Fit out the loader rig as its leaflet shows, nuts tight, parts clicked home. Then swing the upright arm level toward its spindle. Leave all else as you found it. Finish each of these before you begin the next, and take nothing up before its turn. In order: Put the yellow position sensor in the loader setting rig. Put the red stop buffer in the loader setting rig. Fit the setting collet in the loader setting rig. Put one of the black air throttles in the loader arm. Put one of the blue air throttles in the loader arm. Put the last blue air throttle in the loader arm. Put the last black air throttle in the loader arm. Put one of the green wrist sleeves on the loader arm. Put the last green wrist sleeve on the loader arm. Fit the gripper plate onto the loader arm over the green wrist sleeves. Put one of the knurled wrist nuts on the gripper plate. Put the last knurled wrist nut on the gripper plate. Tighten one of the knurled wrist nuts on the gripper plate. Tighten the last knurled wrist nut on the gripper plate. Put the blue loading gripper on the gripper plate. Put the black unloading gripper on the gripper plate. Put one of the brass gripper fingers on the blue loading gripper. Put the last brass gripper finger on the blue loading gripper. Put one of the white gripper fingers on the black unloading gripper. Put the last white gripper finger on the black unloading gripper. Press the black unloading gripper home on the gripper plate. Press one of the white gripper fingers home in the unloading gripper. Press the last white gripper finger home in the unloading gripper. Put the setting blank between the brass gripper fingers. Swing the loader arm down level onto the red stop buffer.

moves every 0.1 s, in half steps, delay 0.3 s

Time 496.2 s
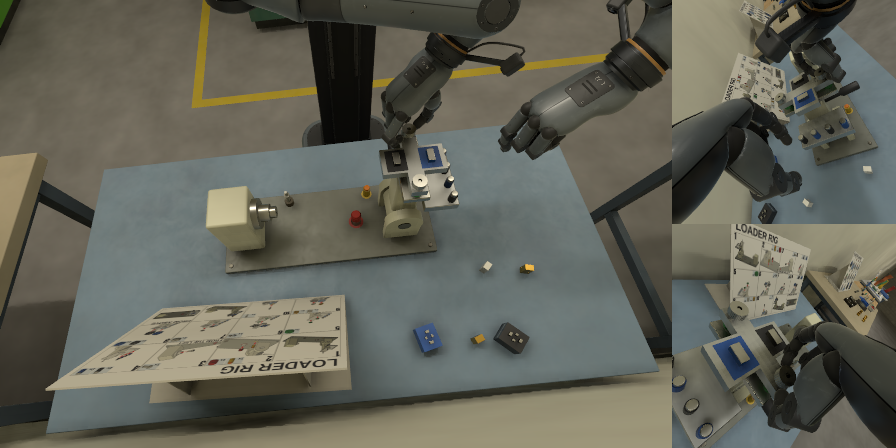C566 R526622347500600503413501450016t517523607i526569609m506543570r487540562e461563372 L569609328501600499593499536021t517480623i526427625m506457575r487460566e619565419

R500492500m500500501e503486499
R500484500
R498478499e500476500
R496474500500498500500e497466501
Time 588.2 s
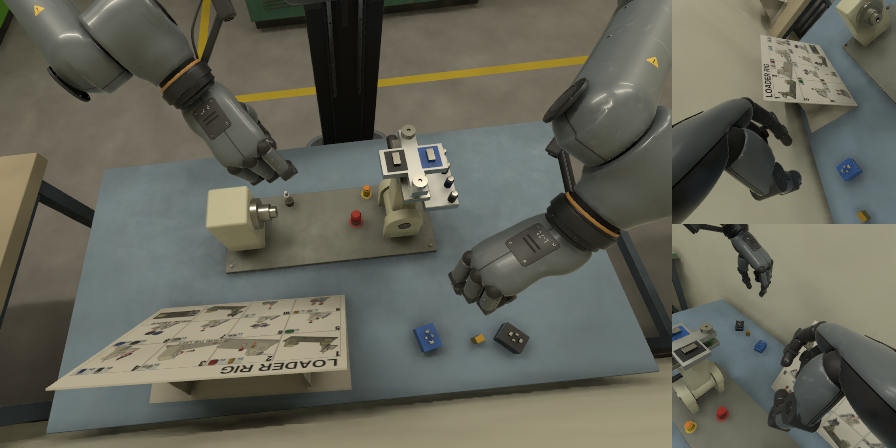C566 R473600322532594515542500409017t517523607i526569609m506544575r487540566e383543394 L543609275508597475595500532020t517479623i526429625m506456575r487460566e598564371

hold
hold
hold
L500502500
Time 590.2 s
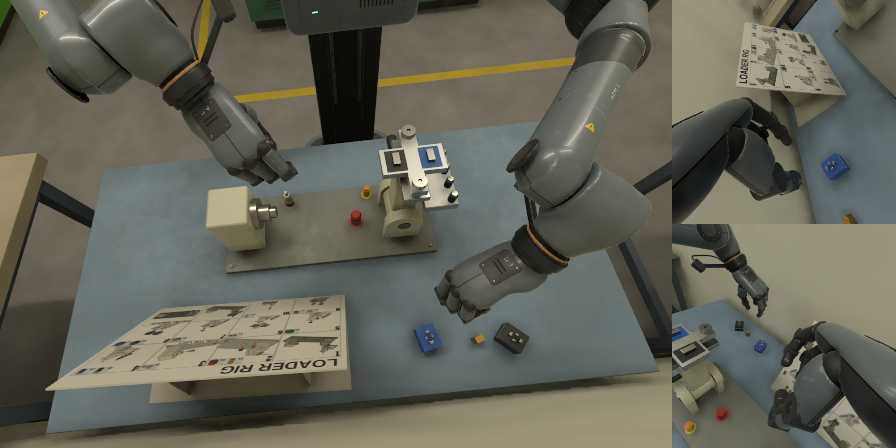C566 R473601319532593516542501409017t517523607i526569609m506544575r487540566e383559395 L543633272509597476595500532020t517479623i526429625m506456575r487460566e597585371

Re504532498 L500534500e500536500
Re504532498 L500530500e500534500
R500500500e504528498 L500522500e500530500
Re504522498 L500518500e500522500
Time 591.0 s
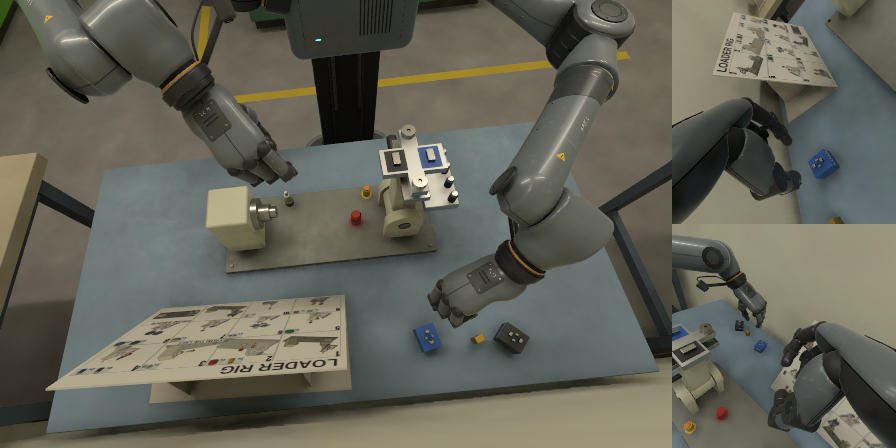C566 R473601319532593516543501409017t517523607i526569609m506544575r487540566e384571395 L543644272509597476595500532020t517479623i526429625m506456575r487460566e597598371

R500502500
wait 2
L498508496500498500500t500505500i500495500
L494518490499496502500t500510500i501490500
L490534481500492504500t500511500i501489500
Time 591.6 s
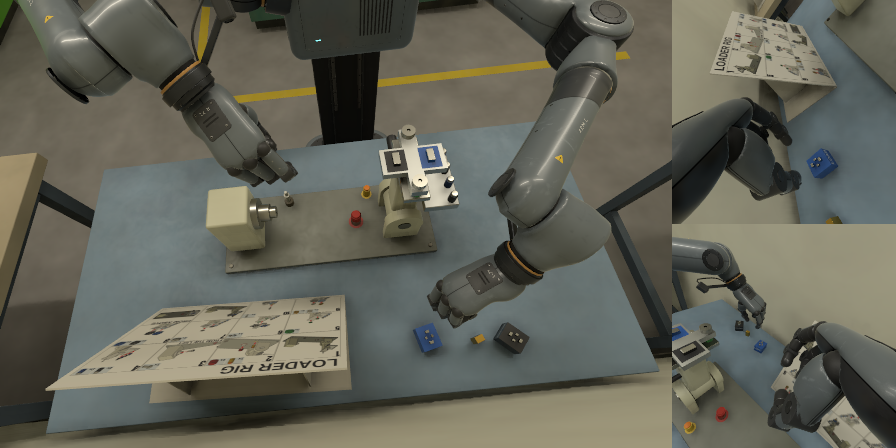C566 R473601319532593516542501409017t517523607i526569609m506544575r487540566e384570395 L543645272509597476595500532020t517479623i526429625m506456575r487460566e597598371

L489548475499488506500
L486556471499486506500
L486558471497486505500
L488552477498490503500
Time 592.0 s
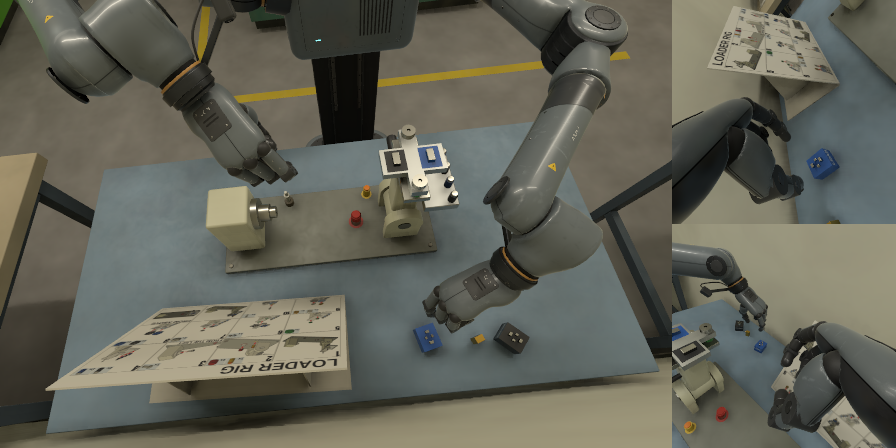C566 R473601319532594516542501409017t517523607i526569609m506544575r487540566e384571395 L542650269507597477593502537034t517488623i527419625m506456575r487460566e594601369

L491544483499492502500
L495536488499496502500
L498532492
L499528495
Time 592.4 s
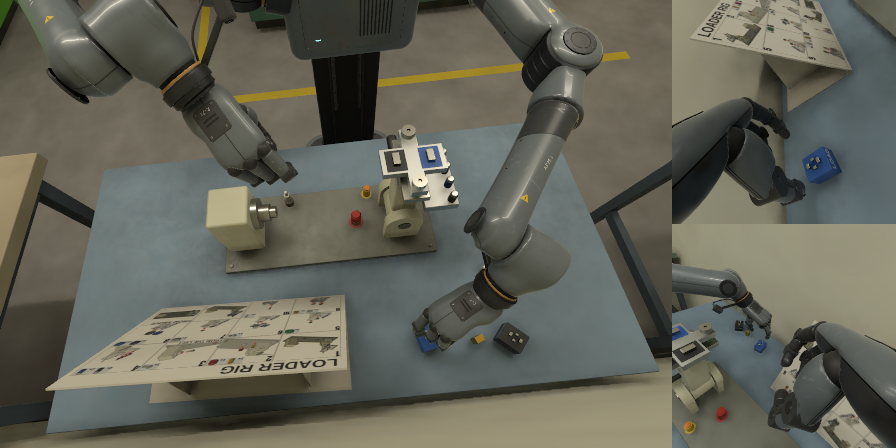C566 R473601319532594516542501409017t517523607i526569609m506544575r487540566e384570395 L539662264506597477589505544037t517490623i527417625m506456575r487460566e588607366

L498526496
L498520499
L498512499
L501504498
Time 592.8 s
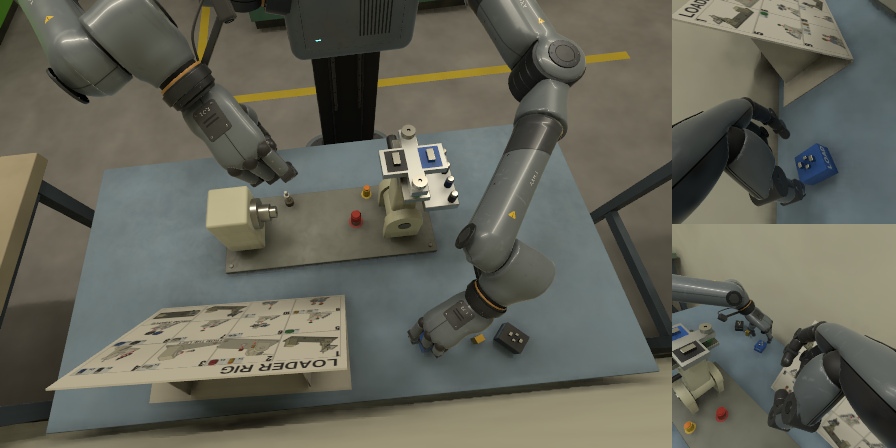C566 R473601319532594516542501409017t517523607i526569609m506544575r487540566e384571395 L539669262506597476589506545037t517490623i527417625m506456575r487460566e585610366

hold
hold
hold
hold
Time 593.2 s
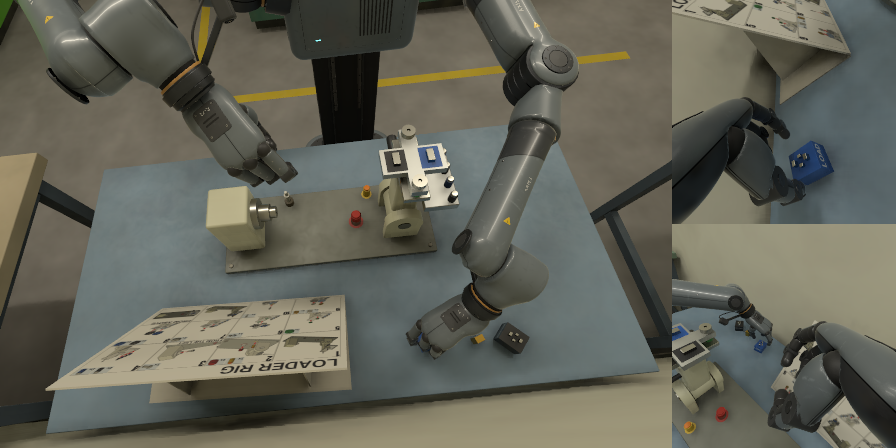C566 R473601319532593516542501409017t517523607i526569609m506544575r487540566e384571395 L539671262506597476589506545037t517490623i527417625m506456575r487460566e584611365

hold
L500498500
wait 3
L498504499
L498508499
L498514499
L498518499498500499500
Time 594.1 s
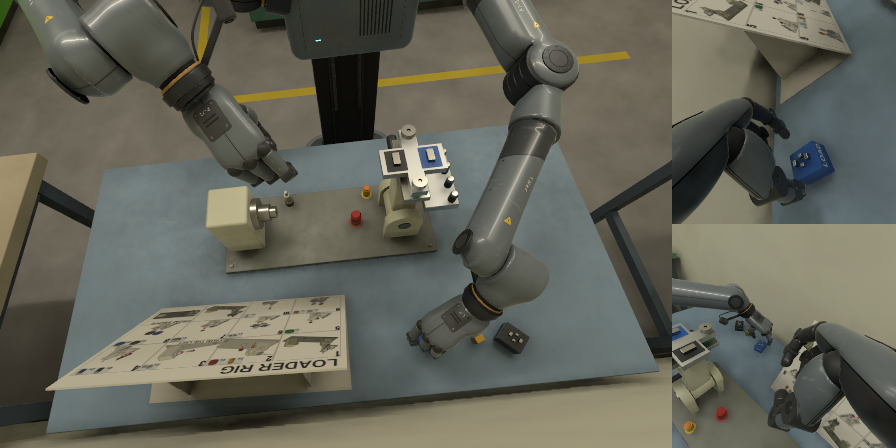C566 R473601319532593516542501409017t517523607i526569609m506544575r487540566e384571395 L538671261506597476589506545037t517490623i527417625m506456575r487460566e583611365

L498520499
L500518500
L500516500
L500516500
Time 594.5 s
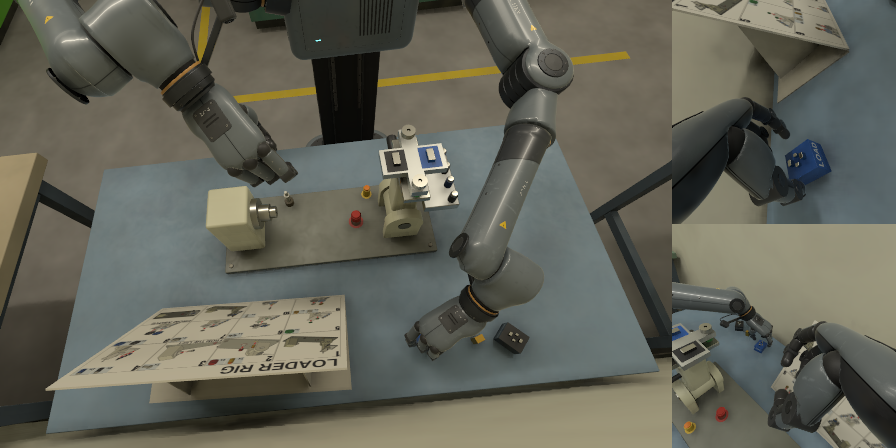C566 R473601319532593516542501409017t517523607i526569609m506544575r487540566e384571395 L538675261506597476589506545037t517490623i527417625m506456575r487460566e582613365

L499516502
L500514500
L500510500
L500506500
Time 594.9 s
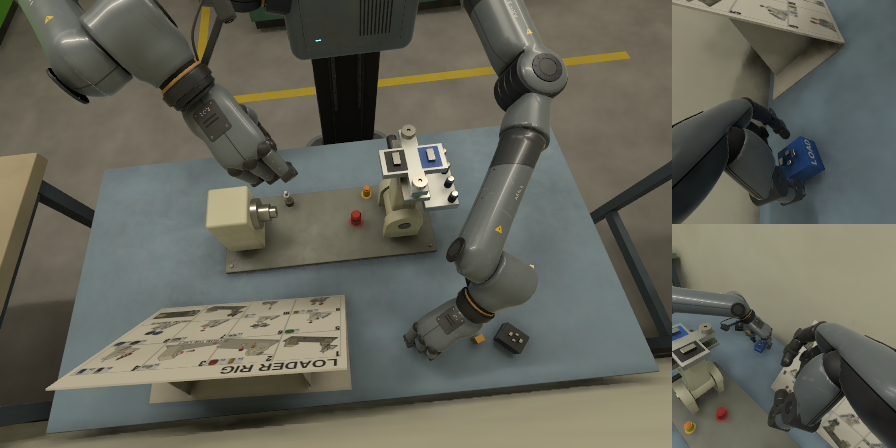C566 R473601319532593516542501409017t517523607i526569609m506544575r487540566e384571395 L538678261506597476589506545037t517490623i527417625m506456575r487460566e581615365

hold
hold
hold
Lt500494500i499505500
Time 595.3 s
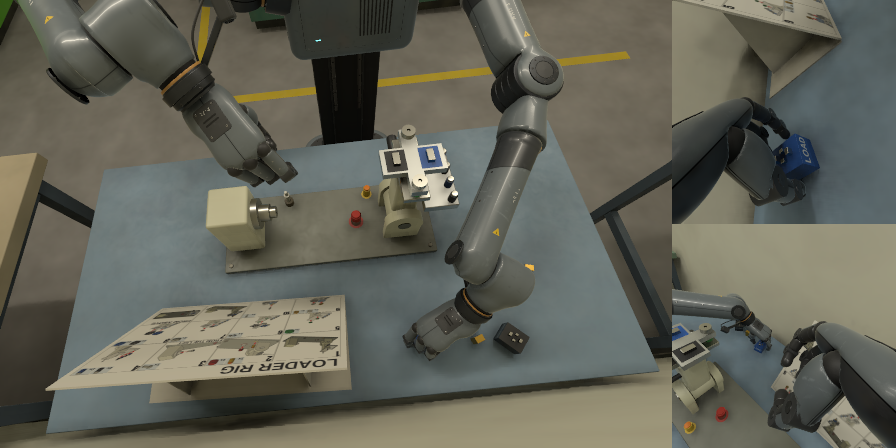C566 R473601319532593516542501409017t517523607i526569609m506544575r487540566e384571395 L538680261506597476589506545037t517490623i527417625m506456575r487460566e580615365

hold
Li499505500
Lt500497500i499505500
Lt500497500i499505500
Li499505500
Lt500497500i499505500
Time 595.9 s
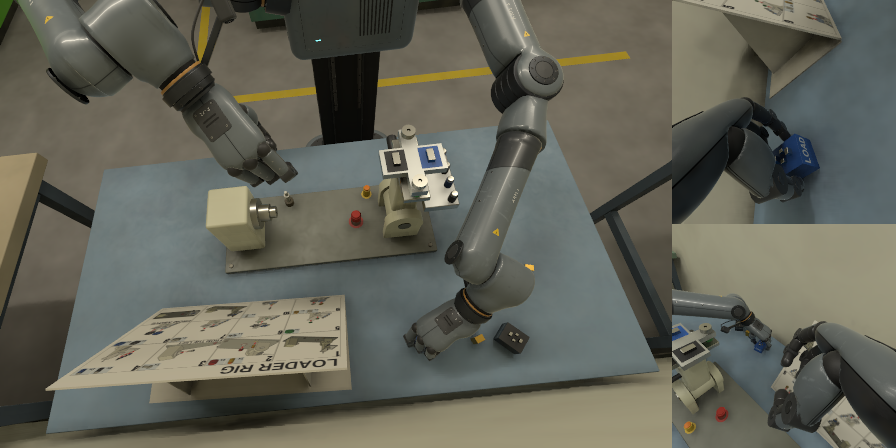C566 R473601319532593516542501409017t517523607i526569609m506544575r487540566e384571395 L538680261506597476589506545029t517485623i526422625m506456575r487460566e580616365

Lt500496500i499504500
Lt500500501i499505500
Lt501496500i500504499
Lt501488498i499511497m500500497r500500498
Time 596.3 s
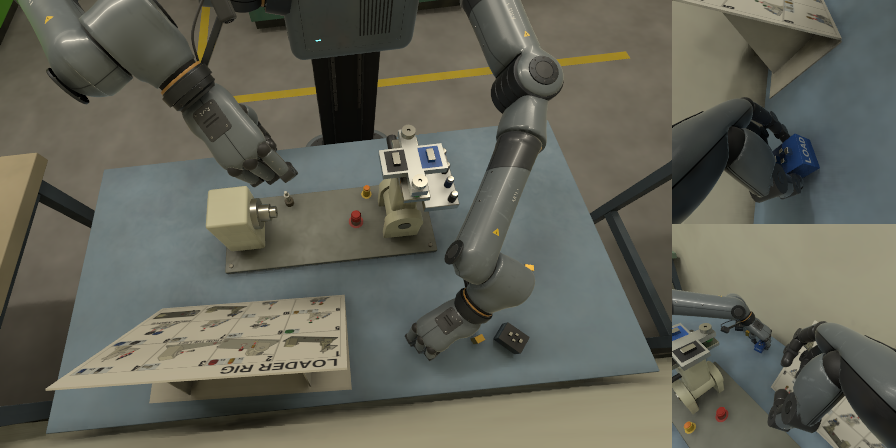C566 R473601319532593516542501409017t517523607i526569609m506544575r487540566e384571395 L538680261506597476589506545023t517482623i526429625m506456575r487460566e580616365

Lt502479495i499517494r500500497
Lt502479495i499518494m500500497
Lt502478495i498520494m500500497r500500497
Lt503479495m500500497r500500497
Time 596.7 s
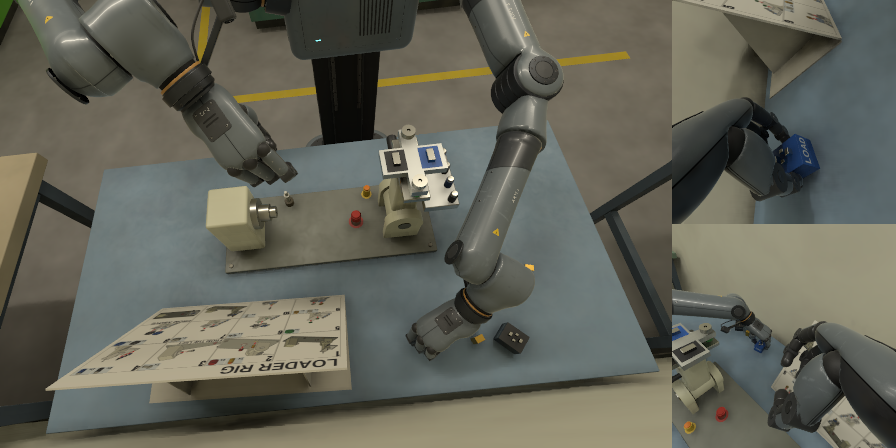C566 R473601319532593516542501409017t517523607i526569609m506544575r487540566e384571395 L538680261506597476589506545021t516481623i526431624m506456572r487460565e580616365

Lm500500497r500500497
Lt505479496m500500497r500500497
hold
Lm500500497r500499497
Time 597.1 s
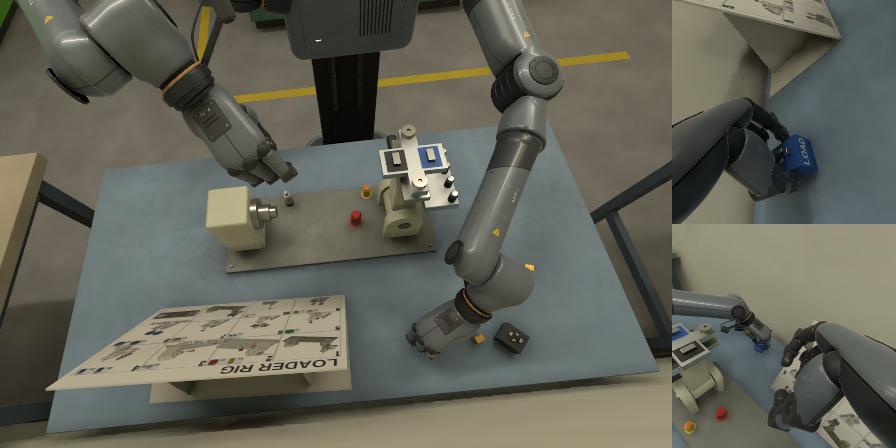C566 R473601319532593516542501409017t517523607i526569609m506544575r487540566e384571395 L538680261506597476589506545020t514480623i526430625m506456569r487460561e580616365

L500498500
L500494500
L500484500t505479495i498521494m500499498r500499499
L500474500
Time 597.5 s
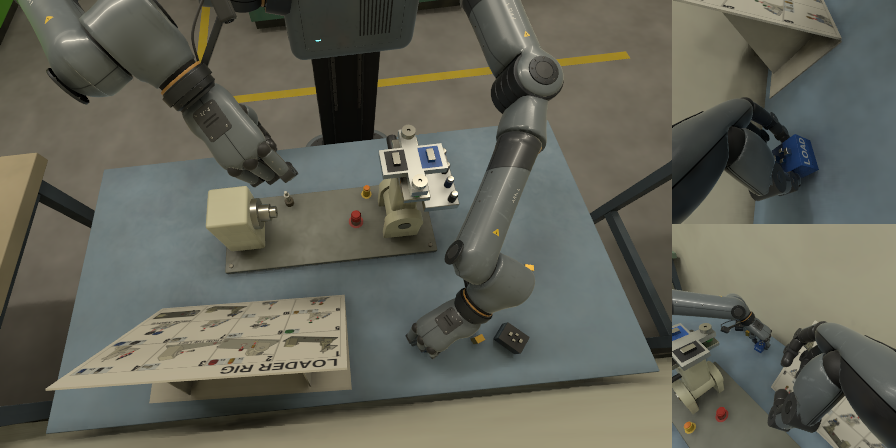C566 R473601319532593516542501409017t517523607i526569609m506544575r487540566e384571395 L538680261506597476589506545020t515480623i526430625m506456565r487459558e580616365

L501466503e521478500
L504456509
L506444517
L510428527
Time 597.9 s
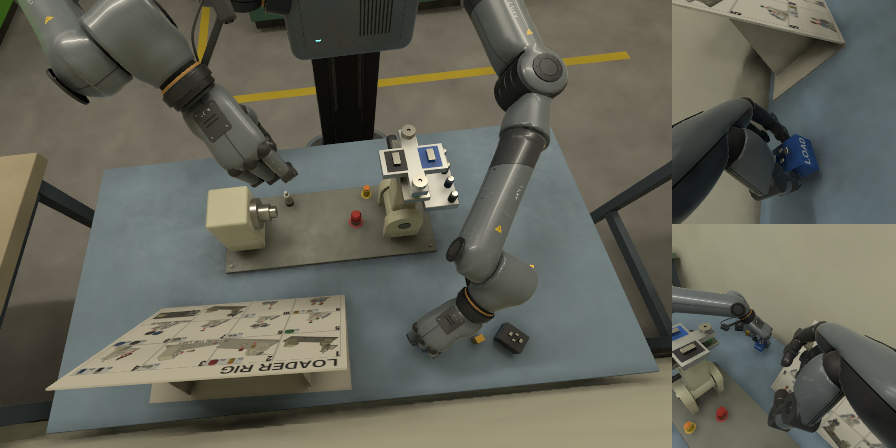C566 R473601319532593516542501409017t517523607i526569609m506544575r487540566e384571395 L538675261506597475589506545021t516480624i526430625m506455563r487458557e582613365

L513418538
L515414541
L514414543
L513412545e546454529
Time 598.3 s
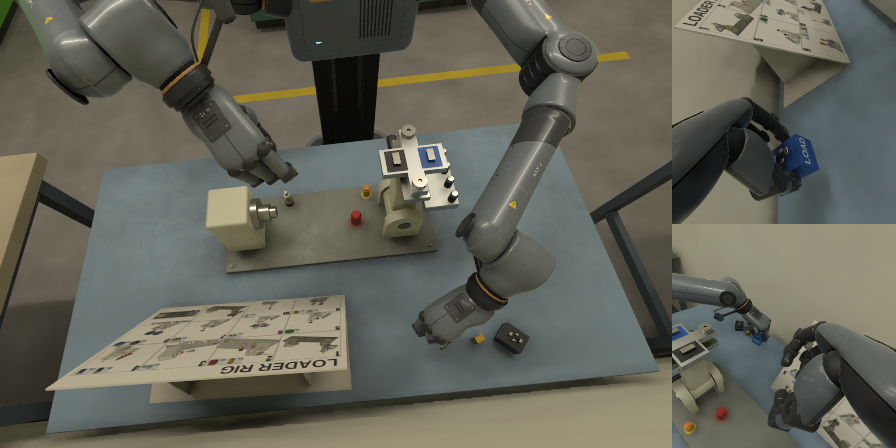C566 R473601319532593516543501409017t517523607i526569609m506544575r487540566e385571394 L540661267506597475589506545021t516480624i526430625m506455563r487458557e593606369

L508412546502504501500
L503412550502506501500
L499416553502508501500
L497416556502510501500
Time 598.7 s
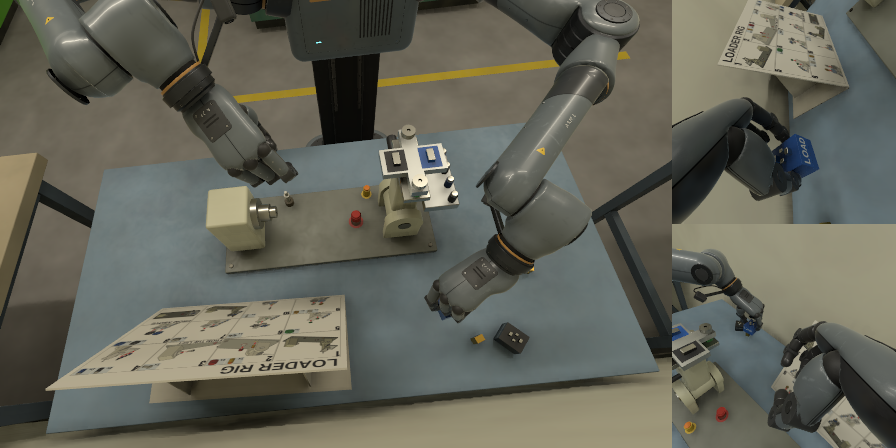C566 R473601319532593516543501410017t517523607i526569609m506544575r487540566e385571394 L543642276506597475589506545021t516480624i526430625m506455563r487458557e604597376

L495416557502512501500e523460527
L493416556500512500500
L493416556501510498500
L492424558503510499500
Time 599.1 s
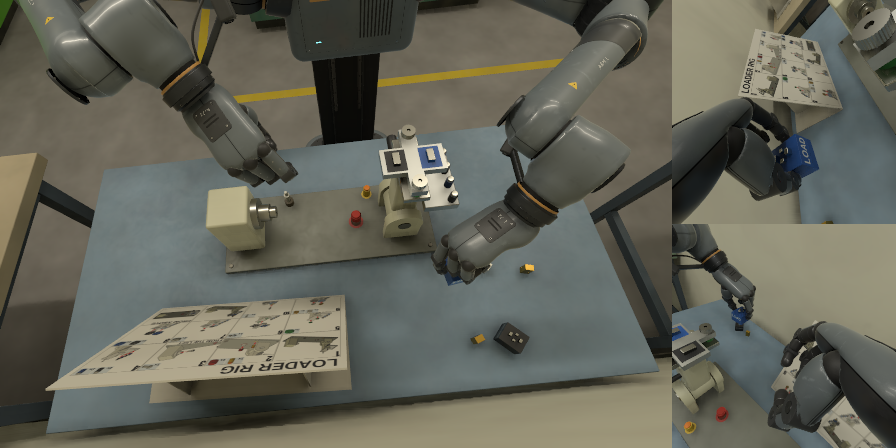C566 R473601319532593516543501410017t517523607i526569609m506544575r487540566e384571394 L542624288504597475592506538021t516480624i526430625m506455563r487458557e610590382

L490436561502510501500
L490454568
L490470573502504501500
L486484575e522480545
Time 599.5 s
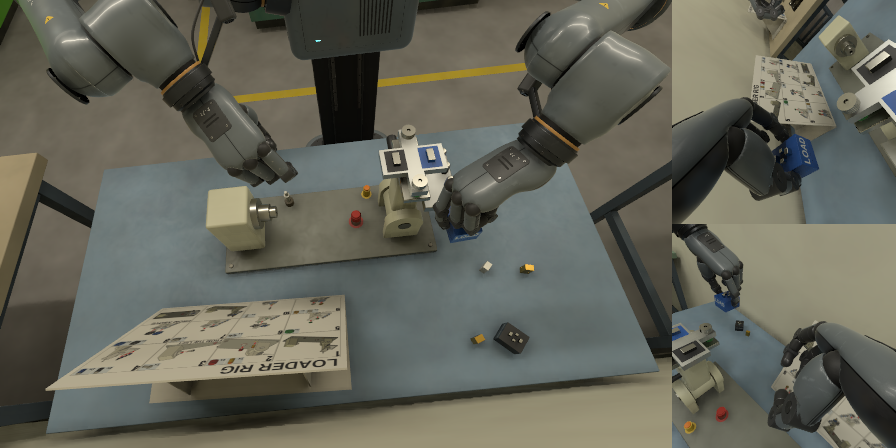C566 R473601319532593516543501409017t517523607i526569609m506544575r487540566e384571395 L540608301503597474595506532021t516480624i526430625m506455563r487458557e614583388

L484494576
L485498574
L488502569
L491506559
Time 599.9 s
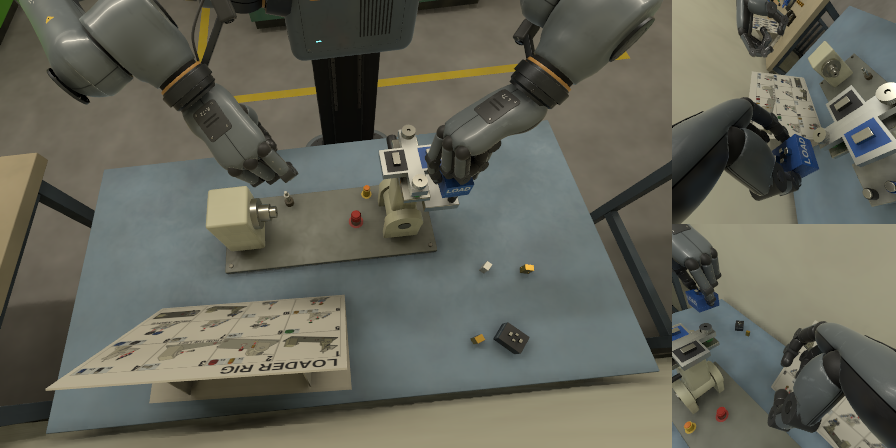C566 R473601319532593516543501409017t517523607i526569609m506544575r487540566e384571395 L538604315502597474595506530021t516480624i526430625m506455563r487458557e618580395

L493512544
L495518529
L497522517
L499520509
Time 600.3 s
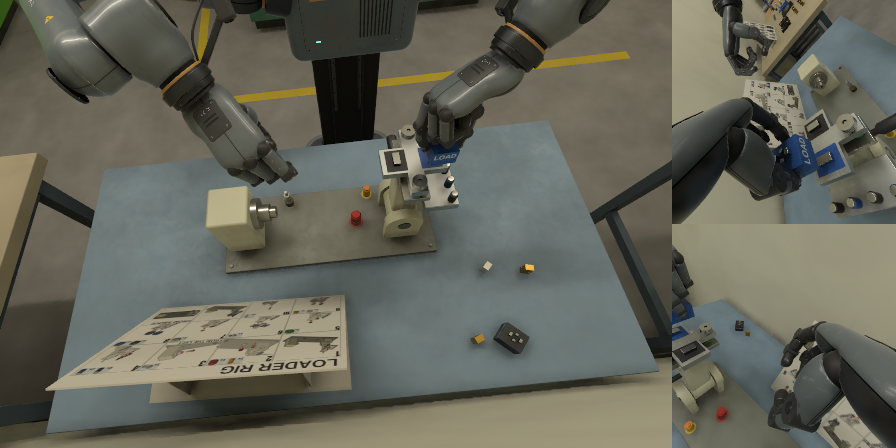C566 R473601319532593516543501409017t517523607i526569609m506544575r487540566e385571394 L535605329502597474595506530021t516480624i526430625m506455563r487458557e622578405

L500516504
L499510502
hold
L500500500t505479495i498521493r500499500
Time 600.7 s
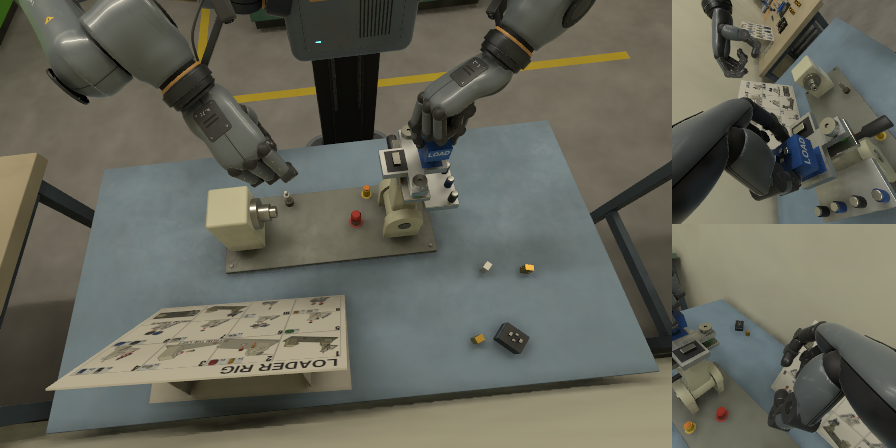C566 R473601319532593516543501409017t517523607i526569609m506544575r487540566e385571394 L535610332502597475595506530021t516480624i526430625m506455563r487458557e623578409

hold
hold
hold
L498500499
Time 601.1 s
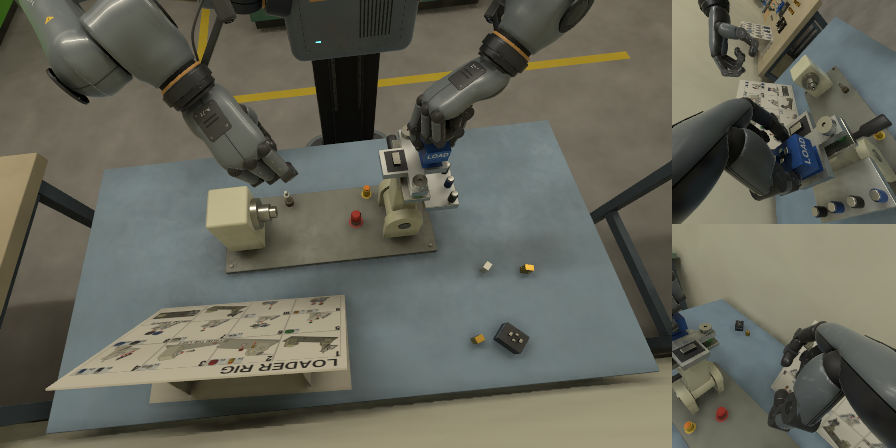C566 R473601319532593516542501409017t517523607i526569609m506544575r487540566e385571395 L535611332502597475595506530021t517480624i526431625m506455563r486457557e624578409

hold
L498502499500502500500
L499504497500504500500
L499506497
L500506500499502502500
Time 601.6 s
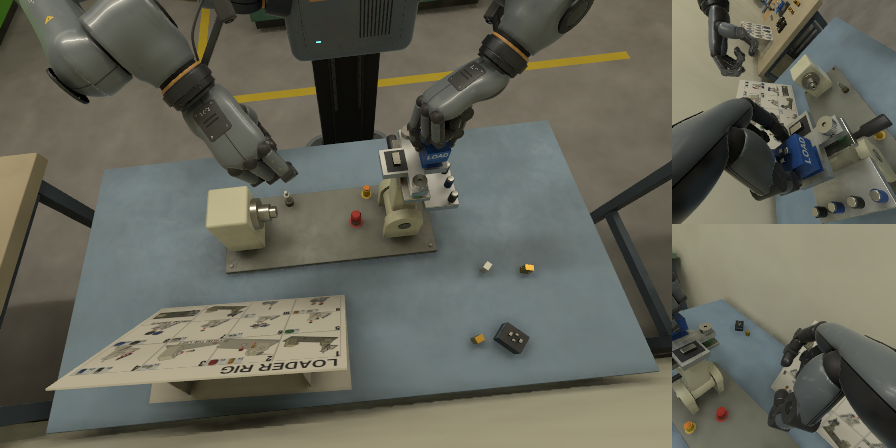C566 R473601319532593516542501409017t517523607i526569609m506544575r487540566e385571395 L535611332502597475595506530021t517480624i526431625m506455563r486457557e623579408

L499504502
L500504500
L500506500
L500506500t504478495i498520494
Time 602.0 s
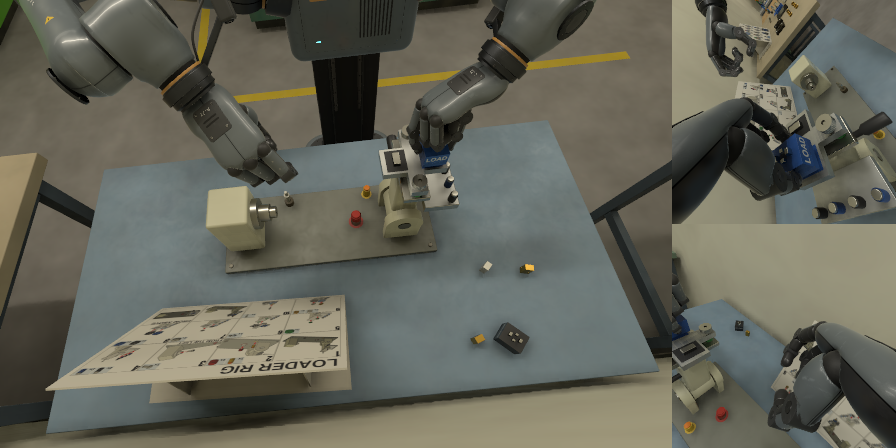C566 R473601319532593516542501409017t517523607i526569609m506544575r487540566e385571395 L535612332500597475596507528021t517480624i526431625m506455563r486457557e624579408

L499504502
L499504502
L500504500
L500504500
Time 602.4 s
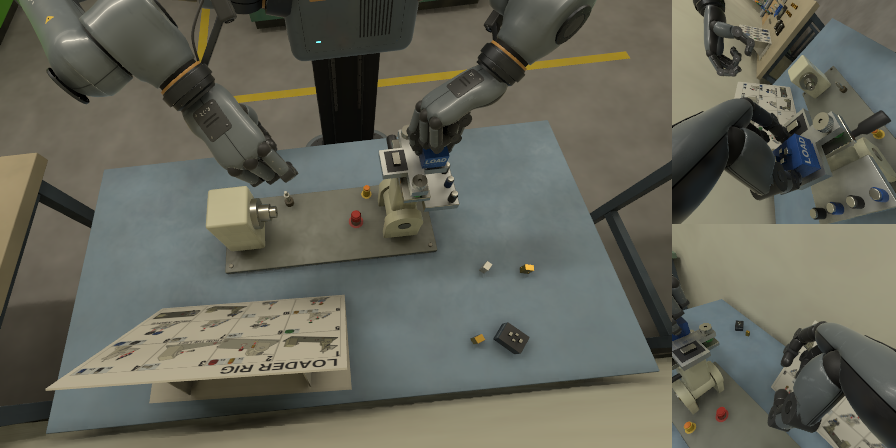C566 R473601319532594516542501409017t517523607i526569609m506544575r487540566e385571395 L535614332501597475596507528018t517479623i525432625m506455563r486457557e624580408

L500506500
L500508500
L500508500
L498508499
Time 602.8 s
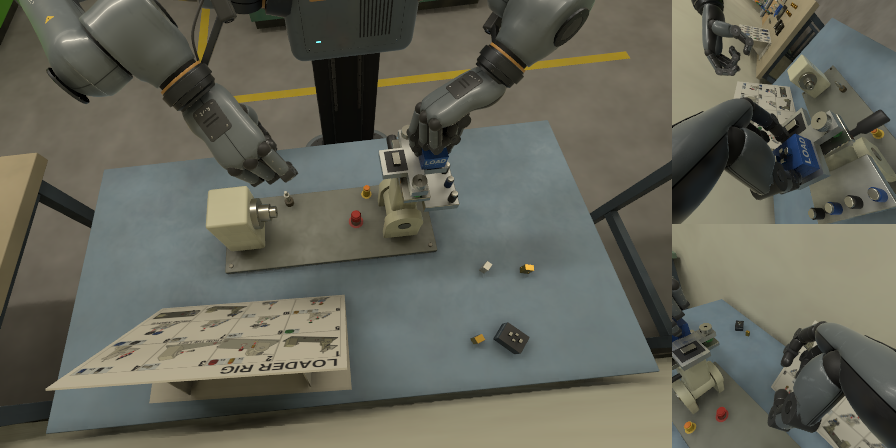C566 R473601319532594516542501409017t517523607i526569609m506544575r487540566e385571394 L535614332500597474596507528018t517479624i525432625m506455563r486457557e624580408

hold
L500500500500500500500
hold
hold
hold
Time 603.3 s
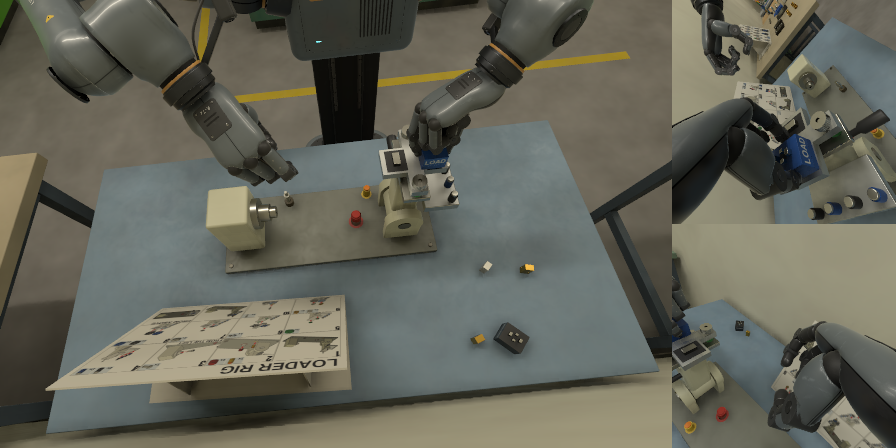C566 R474601319532594516543501409017t517523607i526569609m506544575r487540566e385571394 L535615332500597474596507528018t517479624i525433625m506455563r486457557e624580408

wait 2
L498500499503500499500
hold
L498498499
L500496500
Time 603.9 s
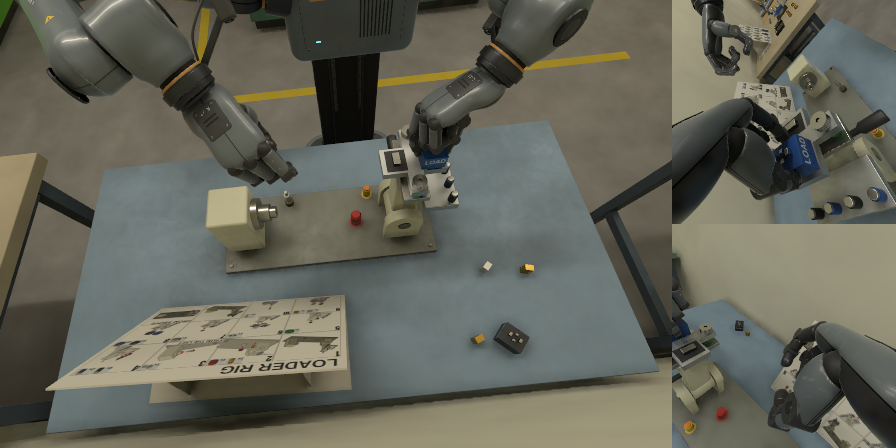C566 R473601319532594516542501409017t517523607i526569609m506544575r487540566e385571395 L535615332500597474596507528018t517479624i525432625m506455563r486457557e624580408

hold
L498494499
hold
L500494500
hold
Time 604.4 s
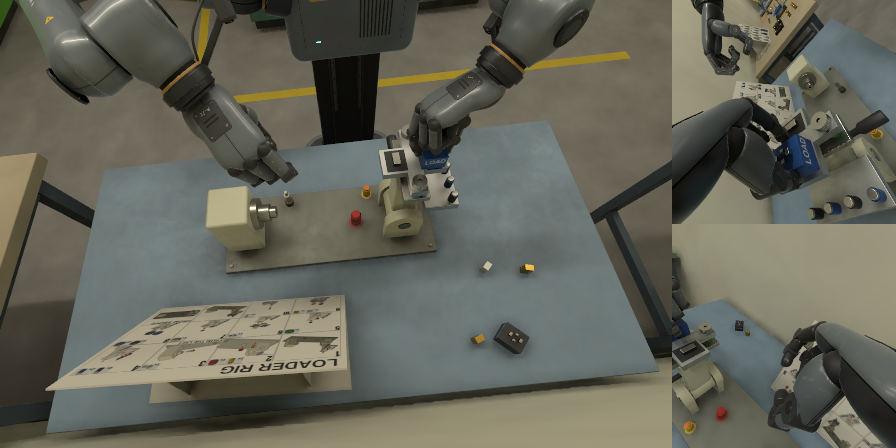C566 R473601319532593516542501409017t517523607i526569609m506544575r487540566e385571395 L535614332501597476596506528018t517479624i525433625m506455563r486457557e624580408

Lt502478494
hold
hold
L500498500
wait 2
L500498500
hold
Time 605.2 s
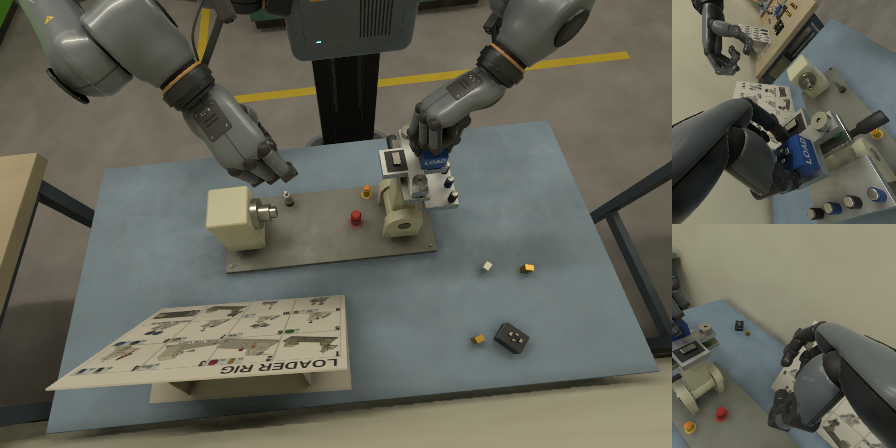C566 R473601319532594516542501409017t517523607i526569609m506544575r487540566e385571395 L535614332500597475596507528018t517479624i525433625m506455563r486457557e624580408

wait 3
L500500500t502485497i499515496
Lt501495499i500504499
Lt500501500i500499500
Lt500501500i500499500
Lt500502500i500499500
Lt500502500i500498500
Lt500505500i501493500m500501502r500501502
Lt500510500i501488500m500500506r500501505
Lt500507500m500500506r500501505
Lm500500506r500501505
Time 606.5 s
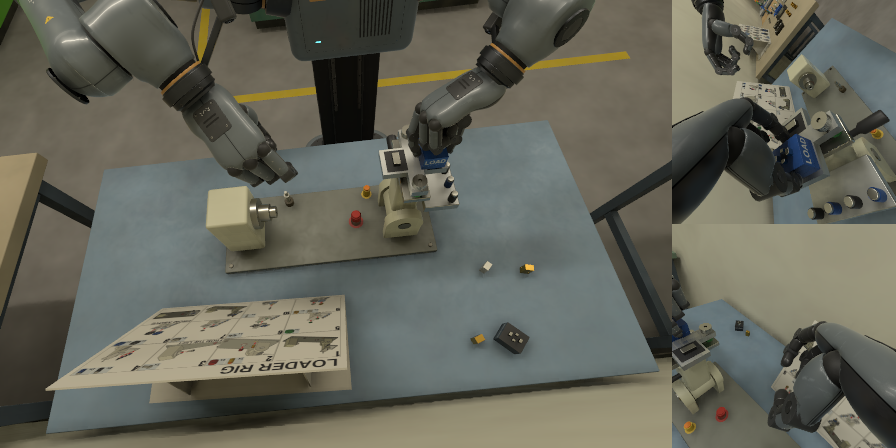C566 R473601319532593516542501409017t517523607i526569609m506544575r487540566e384571394 L535614332501597475596507528023t516482624i526429625m506455563r486457557e624580408

Lm500500505r500501505
Lm500500505r500501504
Lm500500503
hold
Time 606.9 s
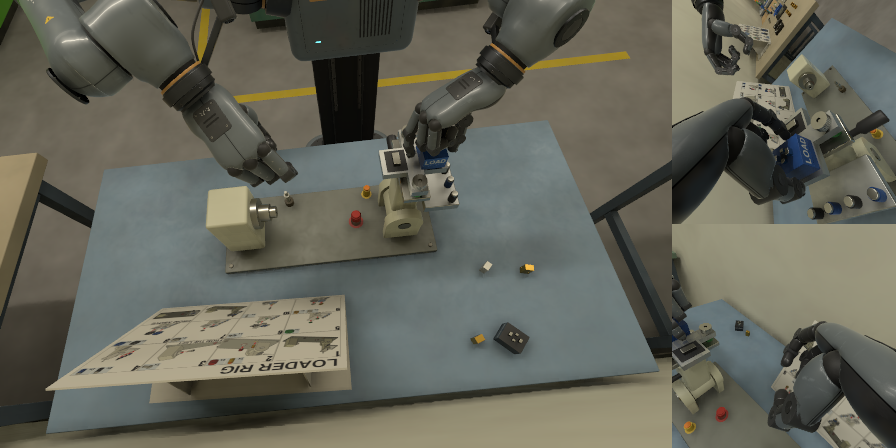C566 R473601319532593516542501409017t517523607i526569609m506544575r487540566e385571395 L535614332501597475596506528036t516490624i527418625m506456571r487459563e624580408

Lr500500501
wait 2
L500492500t500504500i500496500
L498484499i500495500
L498478499
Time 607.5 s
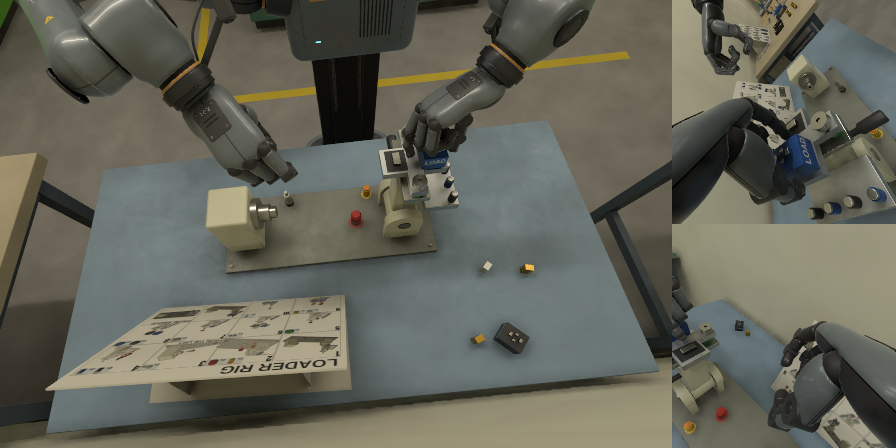C566 R473601319532593516542501409017t517523607i526569609m506544575r487540566e385571395 L535614332501597475596506528037t516490624i527418625m506456575r487460567e624580408

L500474500
L503472499
L505474496502496501500
L511480485503488502500
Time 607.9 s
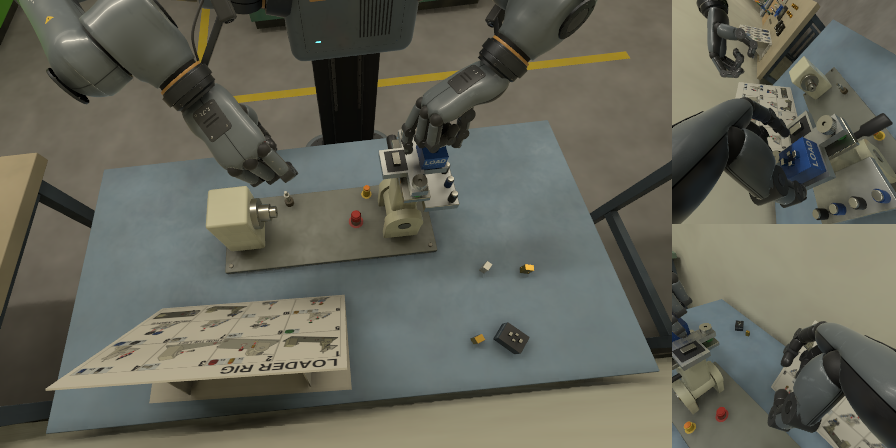C566 R473601319532593516542501409017t517523607i526569609m506544575r487540566e385571395 L534610332501597475596507528042t516494624i527413625m506456575r487460567e623579407

L518488476505480503500
L527494469508472502500
L532496465510468503500
L531496462510468503500
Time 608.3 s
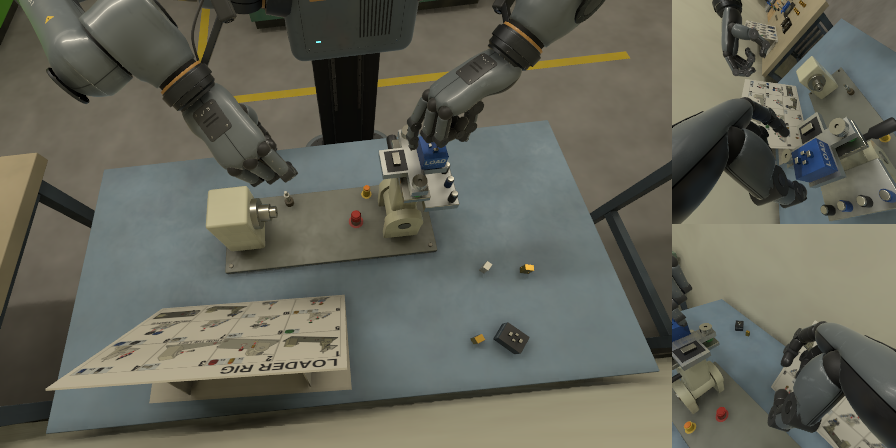C566 R473601319532593516542501409017t517523607i526569609m506544575r487540566e385571395 L537606329501597478593507536043t516494624i527413625m506456575r487460567e623578407

L531498462510468503500
L531496462510468503500
L531496462510466503500
L531498462510466503500
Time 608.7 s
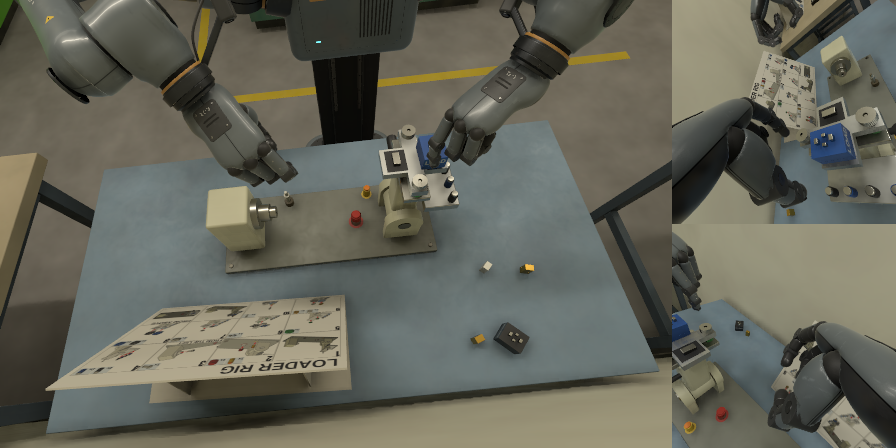C566 R473601319532594516542501409017t517523607i526569609m506544575r487540566e385571395 L544605321503599486582506557043t516494624i527413625m506456575r487460567e622578405

L530498464509468505500
L530498464508468502500e493494489
L531500462508468502500
L527506465505468503500
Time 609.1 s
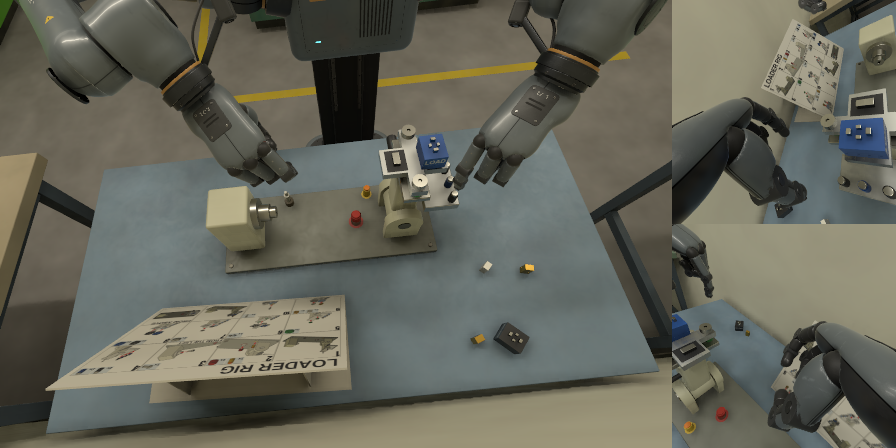C566 R473601319532594516542501409017t517523607i526569609m506544575r487540566e385571395 L551605313502600495565503576043t516494624i527413625m506456575r487460567e621579402

L526514467503466502500
L526524467502466501500
L523530467500466500500
L521532468500466500500
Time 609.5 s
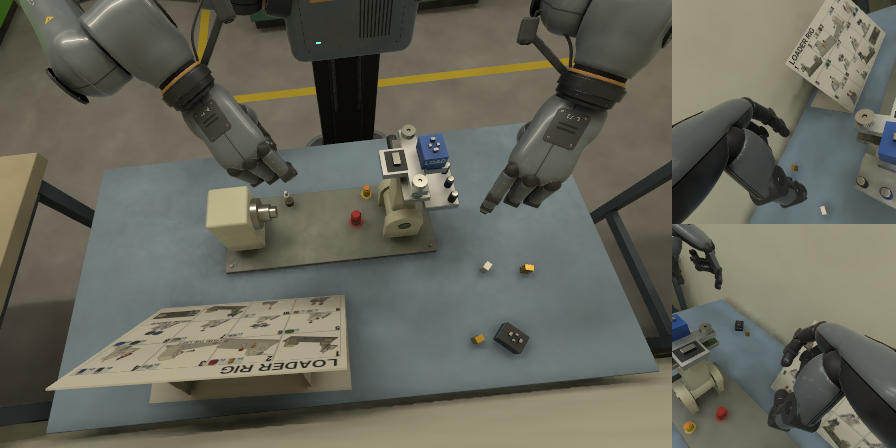C566 R473601319532593516542501409017t517523607i526569609m506544575r487540566e385572394 L557606306501600500544500590043t516494624i527413625m506456575r487460567e620579399

L522532469498466499500
L523532467498466499500
L522532469500466500500
L522532469500466500500
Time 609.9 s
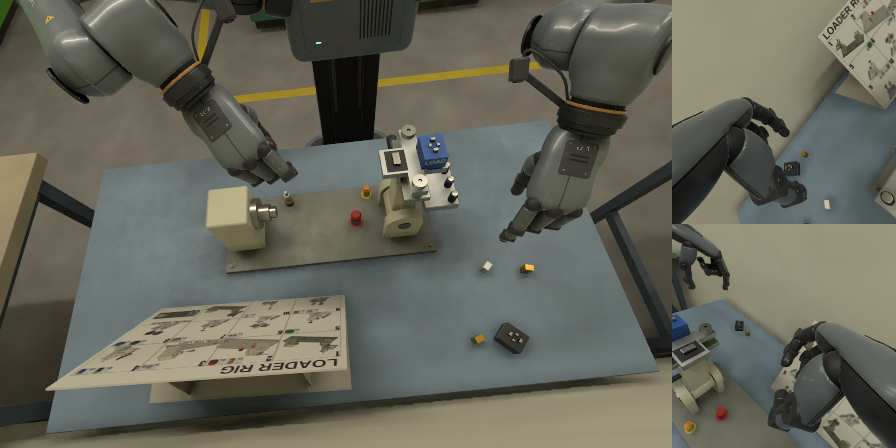C566 R473601319532594516542501409017t517523607i526569609m506544575r487540566e385572394 L561612299500600501522499597043t516494624i527413625m506456575r487460567e619580397

L522532469498466499500
L521534468498466499500
L521534468500466500500e484508475
L522534466501466498500
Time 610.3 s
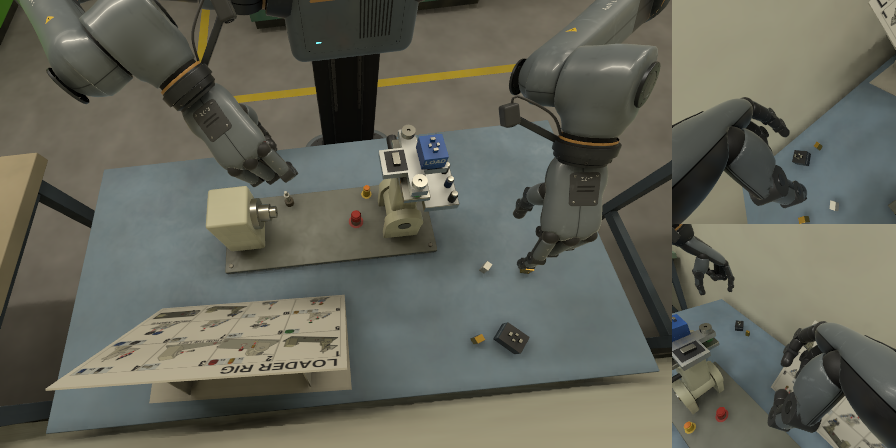C566 R473601319532594516542501409017t517523607i526569609m506544575r487540566e385572394 L567620292500600501493499600043t516494624i527413625m506456575r487460567e617584392

L523532467498466499500
L522534469498466499500
L522534469498466499500
L520538470500466500500
